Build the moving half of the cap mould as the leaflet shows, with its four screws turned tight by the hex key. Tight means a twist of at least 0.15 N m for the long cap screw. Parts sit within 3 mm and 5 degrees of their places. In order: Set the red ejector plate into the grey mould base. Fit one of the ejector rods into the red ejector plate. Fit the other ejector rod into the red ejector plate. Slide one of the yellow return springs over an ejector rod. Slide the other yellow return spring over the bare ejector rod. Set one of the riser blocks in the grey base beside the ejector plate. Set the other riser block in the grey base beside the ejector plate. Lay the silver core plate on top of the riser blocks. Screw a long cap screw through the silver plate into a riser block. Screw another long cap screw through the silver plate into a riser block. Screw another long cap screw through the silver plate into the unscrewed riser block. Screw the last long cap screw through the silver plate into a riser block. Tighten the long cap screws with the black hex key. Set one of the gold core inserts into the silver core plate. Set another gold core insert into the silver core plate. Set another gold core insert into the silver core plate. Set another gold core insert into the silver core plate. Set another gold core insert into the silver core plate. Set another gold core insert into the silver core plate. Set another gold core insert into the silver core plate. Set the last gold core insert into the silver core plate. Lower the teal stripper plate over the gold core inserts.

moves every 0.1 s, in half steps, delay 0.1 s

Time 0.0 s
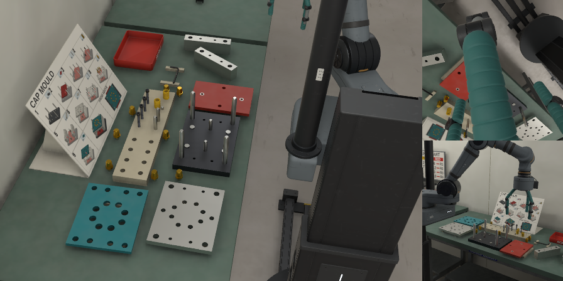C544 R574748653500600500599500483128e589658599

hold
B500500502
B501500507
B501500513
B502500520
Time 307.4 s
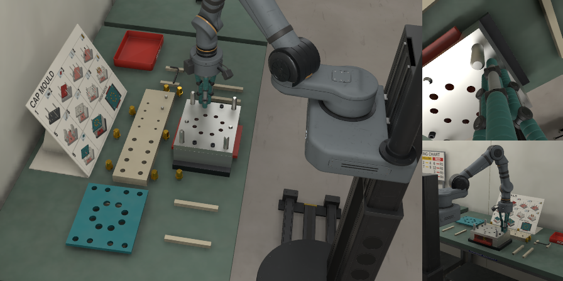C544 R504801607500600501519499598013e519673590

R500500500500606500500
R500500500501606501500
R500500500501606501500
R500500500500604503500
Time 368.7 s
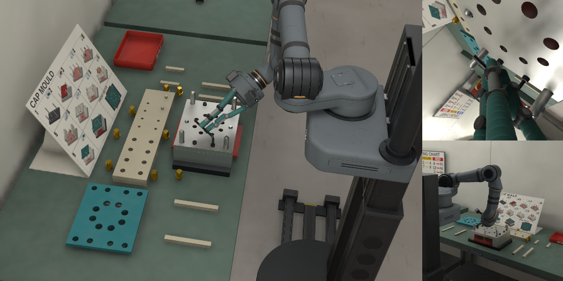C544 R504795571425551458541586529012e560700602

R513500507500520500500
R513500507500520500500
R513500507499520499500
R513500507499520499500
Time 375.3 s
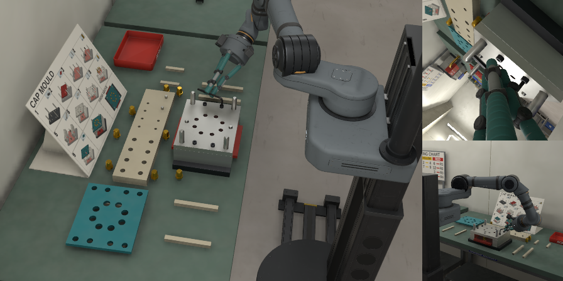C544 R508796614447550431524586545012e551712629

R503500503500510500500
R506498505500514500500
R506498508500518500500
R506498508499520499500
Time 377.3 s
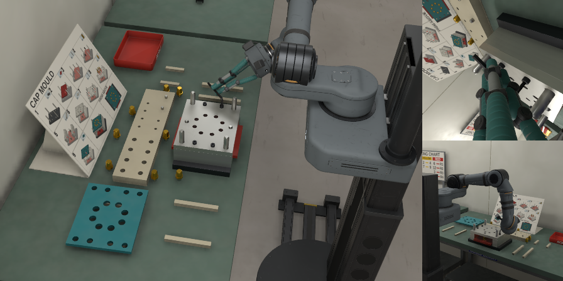C544 R513796617418550473545586524012e570704618

R504498504499498499500
R503498503499494499500
R500498503499490499500
R499498501499488499500
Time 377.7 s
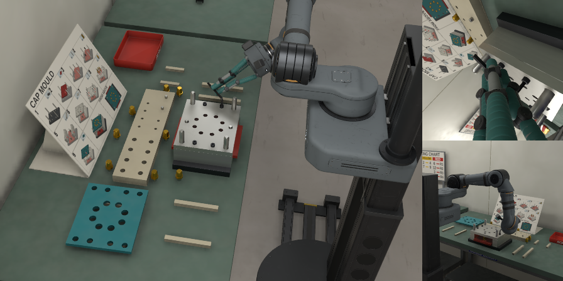C544 R513796617419550469544586525012e569704619

R499498501500488500500
R499498501500488500500
hold
R501498501
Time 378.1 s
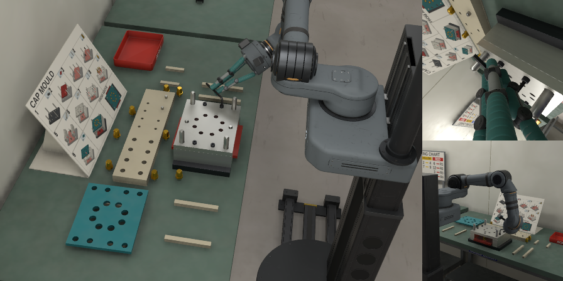C544 R512796617422550463542586528012e567705621

R501496501
R501494501
R501492501
R501490501
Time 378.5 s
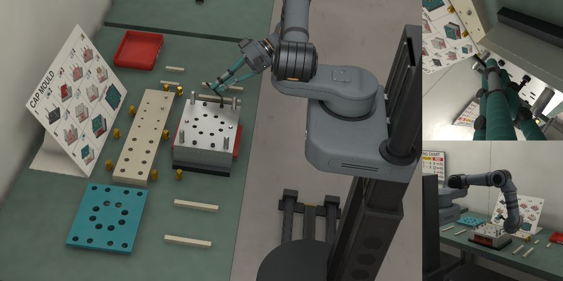C544 R513795617422551463543586528012e567704621

R500490500
R499494499
R499496499
hold
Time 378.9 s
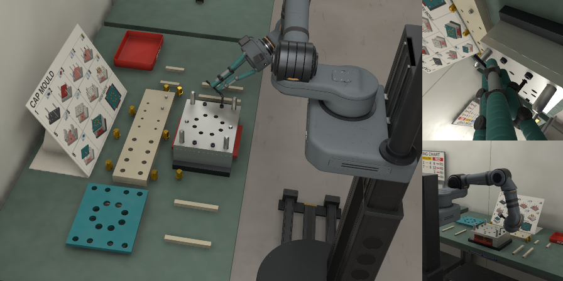C544 R513793617422551463543586528012e567703620

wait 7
Re512480560
hold
R501500501
Re513478568
hold
hold
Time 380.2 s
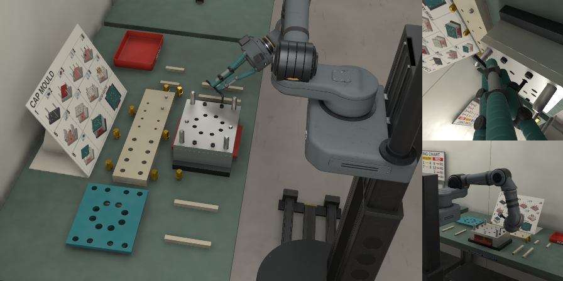C544 R513793617422551463542586528012e567703621

hold
R499500501
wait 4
Re513476568
Re521464627
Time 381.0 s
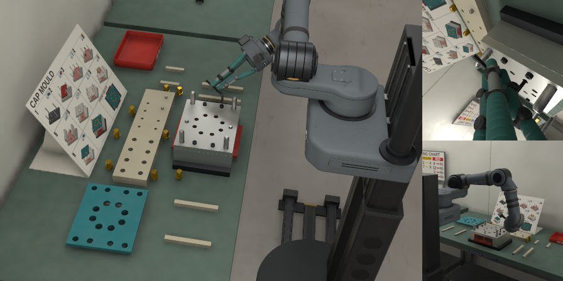C544 R512793617422551463542586528012e567701625

Re523472637
R508500500500500500500
hold
hold
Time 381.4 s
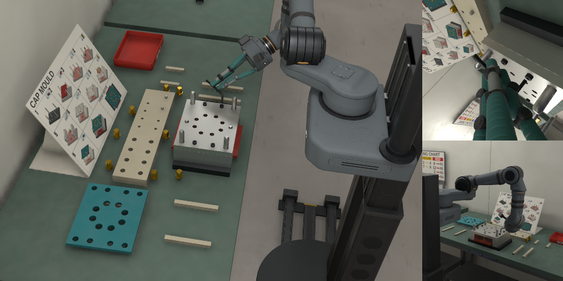C544 R513793618422550463542586528012e569698636

hold
hold
Re496496586
hold
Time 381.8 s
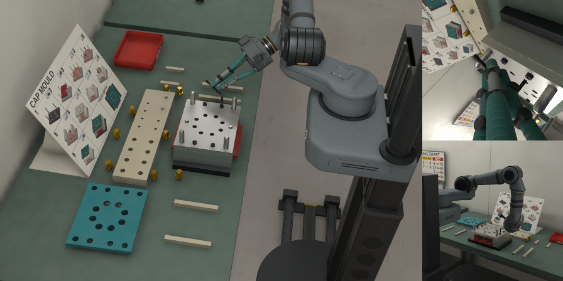C544 R513793618422550463542586528012e569698636

hold
R499500499
R500494500
R500482500
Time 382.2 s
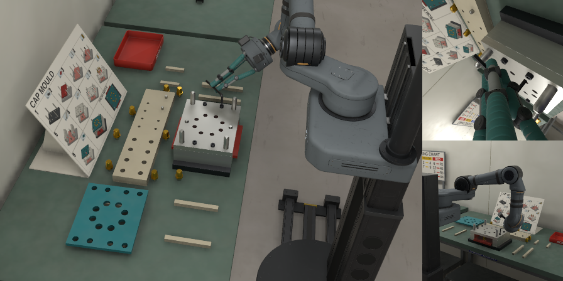C544 R512793617422551463542586528012e569698636

R495478506507492501500e495472534
R486486517520478505500
R481498532534466510500e471482536
R473508538543460513500e501498520
